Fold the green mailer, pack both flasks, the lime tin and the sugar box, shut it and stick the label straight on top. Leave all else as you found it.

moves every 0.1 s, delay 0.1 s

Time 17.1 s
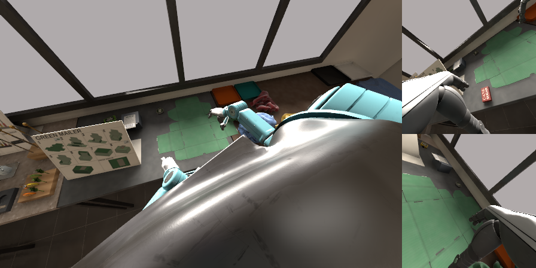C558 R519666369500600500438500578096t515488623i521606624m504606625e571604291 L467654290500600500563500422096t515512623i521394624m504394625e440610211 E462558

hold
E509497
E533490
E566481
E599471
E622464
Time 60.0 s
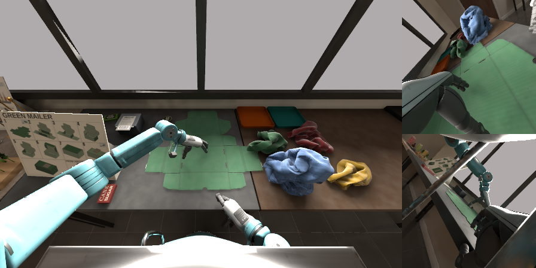C548 R518654283471587540450450571028t516518606i516577607m506544574e603599212 L489645340500600499406500465096t515512623i521394624m504394626e418590282 E500549

L501502503
hold
hold
L500503500
L500506500
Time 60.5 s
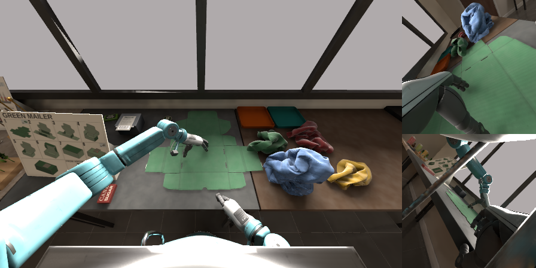C548 R518654283471587540450450571028t516518606i516577607m506544574e603599212 L490647343500600500406500465096t515512623i521394624m504394626e421590283 E500549

L500508499
L500507499
L499505499
L499505500
hold
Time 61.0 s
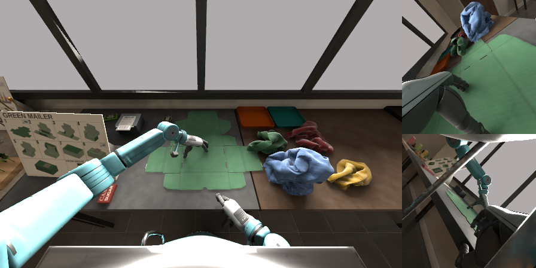C548 R518654283471587540449450571028t516518606i516577607m506544574e603599212 L490649343501600500407501464096t515512623i521394624m504394625e421591283 E500549

Lm500499500
L499504499
L498504496
L496503493
L496503490m500500501
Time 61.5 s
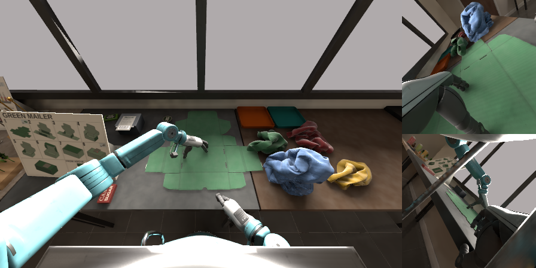C548 R518654283471587540450450571028t516518606i516577607m506544574e603599212 L489649342501600501407501464096t515512623i521394624m503391624e419591282 E500549

L497503489
L497502489m501503501
L497502489m501504501
L497502489m501505501e492500497
L498503489m501506501
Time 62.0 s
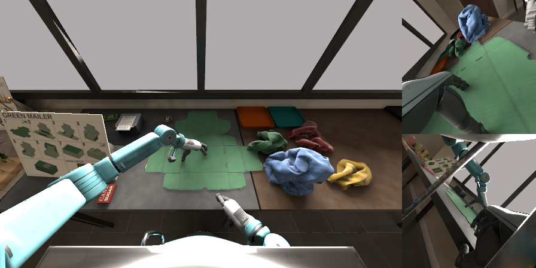C548 R518654283471587540450450571028t516518606i516577607m506544574e603599212 L488649337501600500407501464096t515512623i521394624m503391625e416592279 E500549

L498503490
L498502489m502506502
L497502492
Lm502505502
L499503498
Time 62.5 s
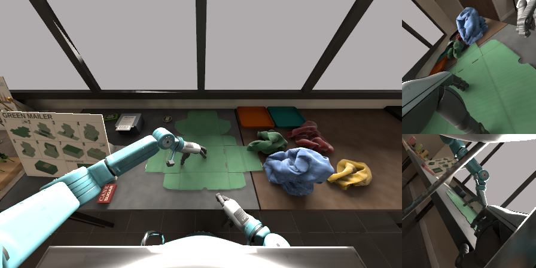C548 R518654283471587540450450571028t516518606i516577607m506544574e603599212 L487648334501600501407501464096t515512623i521394624m504393625e413593277 E500549

hold
Lm501506501
hold
hold
hold
Lm501505500
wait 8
Lm500504501
hold
Lm500503502
hold
hold
hold
hold
hold
hold
Lm500502500
hold
hold
hold
hold
L499504498
L499506497
